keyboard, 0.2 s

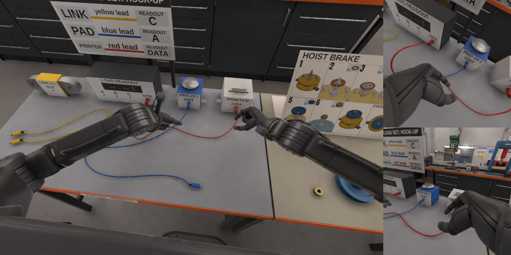R 151 500 360, -60 77 20, 11 -17 98, 12, tips 13 22 104, 13 56 105, 5 36 62, -9 34 55, -18 32 50. L -54 528 385, 77 62 16, 54 -49 -68, 11, tips 13 -22 105, 13 -56 106, 6 -37 62, -8 -34 55, -18 -34 49. Base. Head 7 56. Camera 1486, 0 83 56, 100 0 0

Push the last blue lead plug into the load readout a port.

L> d1 r3 s31 i4 e7 j3 x1
